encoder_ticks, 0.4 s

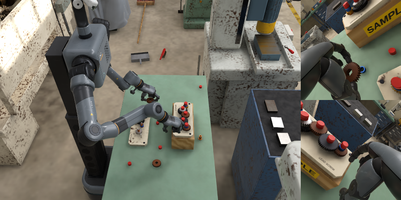R joints 19 68 -54 121 19 -52 65, 510 -221 163, 0 0 -100, 99 12 0, 43, tips 17 6 120, 27 87 121, 6 44 75, -13 40 67. L joints -20 21 -52 120 -35 -71 61, 348 77 97, 1 1 -100, -99 -12 -1, 27, tips 16 -17 109, 27 -76 110, 6 -45 64, -13 -42 57. Torso joints 858. Base. Camera 528 -1193 1358, -10 71 -70, 99 9 -5
2260,2827,1437,3425,2267,1454,2783,43,17,6,120,27,87,121,6,44,75,-13,40,67,1817,2292,1457,3408,1654,1243,2747,27,16,-17,109,27,-76,110,6,-45,64,-13,-42,57,858,0,0,2048

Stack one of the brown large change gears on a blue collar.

2261,2826,1436,3424,2268,1453,2782,43,16,7,120,27,86,121,6,44,75,-13,40,66,1880,2178,1325,3307,1576,1156,2817,12,17,-26,108,26,-66,108,6,-44,64,-13,-41,58,858,0,0,2048
